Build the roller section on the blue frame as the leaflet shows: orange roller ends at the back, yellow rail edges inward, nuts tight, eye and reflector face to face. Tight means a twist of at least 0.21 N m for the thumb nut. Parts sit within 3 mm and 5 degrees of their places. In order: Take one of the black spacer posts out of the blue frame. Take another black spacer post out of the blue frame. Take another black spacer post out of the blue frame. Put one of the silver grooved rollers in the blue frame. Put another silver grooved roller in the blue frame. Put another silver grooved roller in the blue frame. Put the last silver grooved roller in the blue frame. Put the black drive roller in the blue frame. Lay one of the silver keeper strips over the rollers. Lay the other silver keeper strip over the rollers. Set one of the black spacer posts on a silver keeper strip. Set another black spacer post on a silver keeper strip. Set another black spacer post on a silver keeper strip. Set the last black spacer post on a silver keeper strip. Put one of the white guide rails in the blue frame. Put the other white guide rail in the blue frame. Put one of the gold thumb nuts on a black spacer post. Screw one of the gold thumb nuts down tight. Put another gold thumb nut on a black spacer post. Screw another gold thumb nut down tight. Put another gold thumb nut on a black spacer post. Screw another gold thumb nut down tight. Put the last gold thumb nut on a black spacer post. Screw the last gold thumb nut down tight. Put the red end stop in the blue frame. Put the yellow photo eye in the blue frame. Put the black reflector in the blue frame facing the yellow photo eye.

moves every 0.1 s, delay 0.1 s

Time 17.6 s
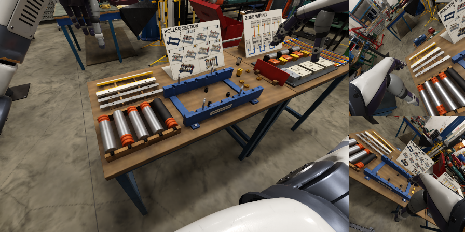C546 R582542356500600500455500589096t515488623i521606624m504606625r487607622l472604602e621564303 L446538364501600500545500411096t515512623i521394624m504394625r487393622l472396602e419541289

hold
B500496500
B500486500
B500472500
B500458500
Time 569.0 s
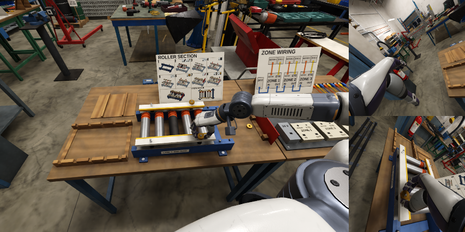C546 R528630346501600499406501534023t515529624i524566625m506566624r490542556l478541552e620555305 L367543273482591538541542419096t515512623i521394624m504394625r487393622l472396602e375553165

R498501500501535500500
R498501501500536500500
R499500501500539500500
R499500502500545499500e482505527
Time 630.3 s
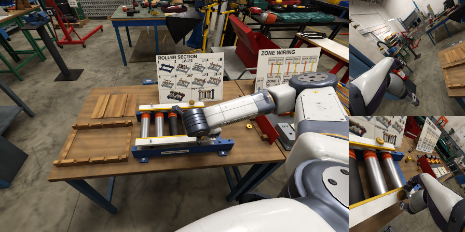C546 R531632346500600501571499570039t515520624i523574625m506574625r490540566l479539559e592563333 L367544273482591538541542419096t515512623i521394624m504394625r487393622l472396602e375553165

R492501509
R495500507
R497500506
R499500505
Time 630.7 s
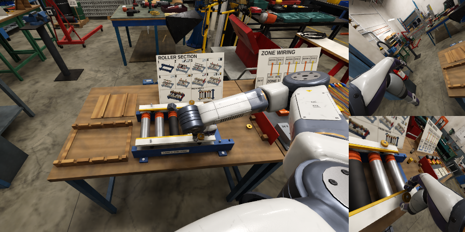C546 R527632349500600500571500571040t513518624i523574625m506573625r490540566l479539559e589564335 L367544273482591538541542419096t515512623i521394624m504394625r487393622l472396602e375553165

R501500503t501501500
hold
hold
hold
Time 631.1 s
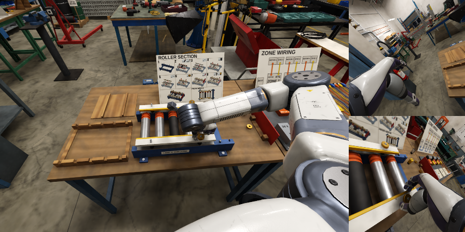C547 R527632350500600500571500570039t515520624i523574625m506573625r490540566l479539559e589563334 L367544273482591538541542419096t515512623i521394624m504394625r487393622l472396602e375553164

hold
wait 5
R501500502
R502500503
R502500503
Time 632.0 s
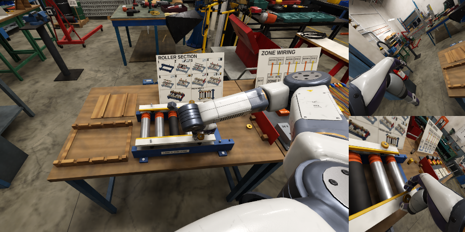C546 R528632350500600500571500571039t515520624i523574625m506573625r490540566l479539559e589563334 L367544273482591538541542419096t515512623i521394624m504394625r487393622l472396602e375553164

R502500502
R503500503
R503500503
hold
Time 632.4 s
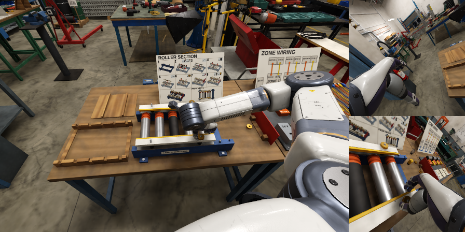C546 R528632351500600500571500571039t515519624i523574625m506573625r490540566l479539559e590563334 L367544273482591538541542419096t515512623i521394624m504394625r487393622l472396602e375553164

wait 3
Rt499502500
hold
hold
R501500500
hold
R502500501t499502500
R503500501
R504500502
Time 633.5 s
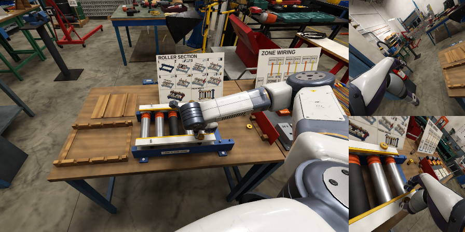C546 R529632351500600500571500570039t516519625i523574625m506573625r490540566l479539559e591563334 L367544273482591538541542419096t515512623i521394624m504394625r487393622l472396602e375553164

R503501501
Rt498504499
Rt497505499
Rt497505499
Rt497506499
Rt496506499
hold
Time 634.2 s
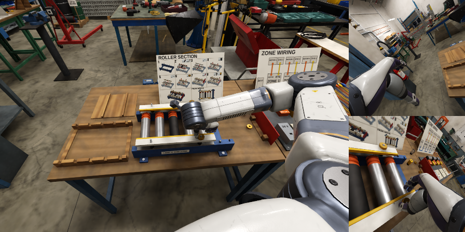C546 R530632352499600500571500570040t517519624i523574625m506573625r490540566l479539559e592563333 L367544273482591538541542419096t515512623i521394624m504394625r487393622l472396602e375553164

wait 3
R503500500
R503500501t495506499
R504500502
R504500502
hold
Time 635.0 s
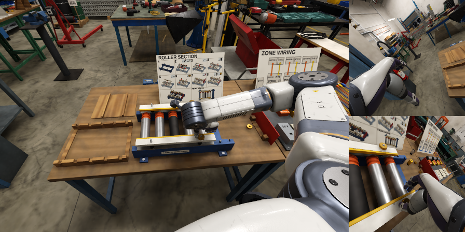C546 R530632352500600500571500570041t517518625i523574625m506573625r490540566l479539559e592563333 L367544273482591538541542419096t515512623i521394624m504394625r487393622l472396602e376553164

Rt494508499
Rt494509499
Rt494510498
Rt494511498
Rt494512498
Rt494512498
Rt494513498
hold
Rt494514497
R503501500
R501501499
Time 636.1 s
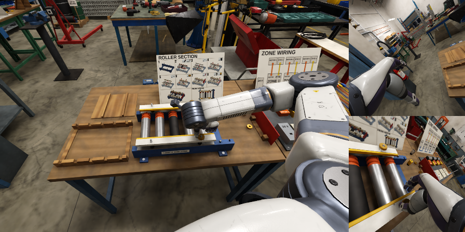C546 R530632353499600500571500570040t516518625i523574625m506573625r490540566l479539559e592563333 L367544273482591538541542419096t515512623i521394624m504394625r487393622l472396602e376553164

R500501497t493513497
R498500496
R498500494
R498500493t494508498
